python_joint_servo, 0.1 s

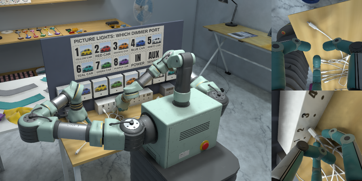R joints 106 9 -128 99 -146 62 102, 620 -12 42, 65 7 -76, -76 13 -63, 31, tips 0 28 102, 18 10 147, -18 10 147. L joints 98 62 -92 122 -122 113 37, 407 304 108, 0 0 -100, 97 26 0, 28, tips 0 22 133, 19 -11 132, -19 -11 132. Torso joints 280. Base. Camera -667 623 924, 76 -45 -47, -51 -86 0
right.servo_j([1.843, 0.150, -2.242, 1.723, -2.542, 1.090, 1.781])
right.gripper.move(0.031)
right.move_thumb(0.000, 0.028, 0.102)
right.move_index(0.018, 0.010, 0.147)
right.move_middle(-0.018, 0.010, 0.147)
left.servo_j([1.709, 1.086, -1.600, 2.123, -2.123, 1.977, 0.649])
left.gripper.move(0.028)
left.move_thumb(0.000, 0.022, 0.133)
left.move_index(0.019, -0.011, 0.132)
left.move_middle(-0.019, -0.011, 0.132)
torso.move(0.280)
base.move(0.000, 0.000, 0.000)

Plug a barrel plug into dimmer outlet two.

right.gripper.move(0.024)
right.move_index(0.010, 0.006, 0.147)
right.move_middle(-0.009, 0.005, 0.147)
left.move_thumb(0.000, 0.023, 0.133)
left.move_middle(-0.018, -0.011, 0.132)
